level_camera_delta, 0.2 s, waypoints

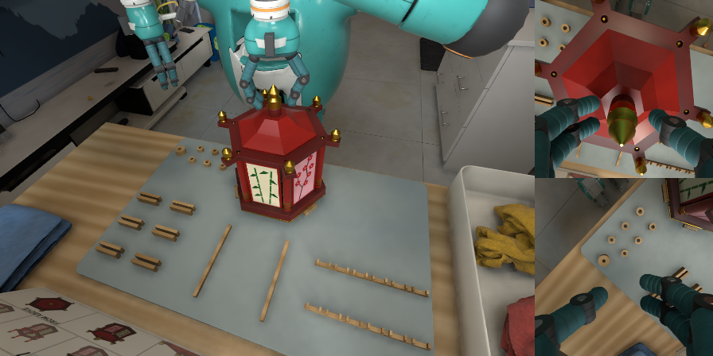R -252 292 586, 1 100 -3, 50 -3 -86, 30, tips 0 -24 145, 12 23 146, -12 23 147. L -5 291 468, 0 100 1, 100 0 -10, 46, tips 0 32 146, 12 -31 147, -12 -31 147. Base. Camera 1340, -5 74 67, 100 7 0

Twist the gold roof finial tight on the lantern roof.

R500500500t500501500i500500500m500501500 L499499499499494499500t500500500i500500500m500500500 B500500500
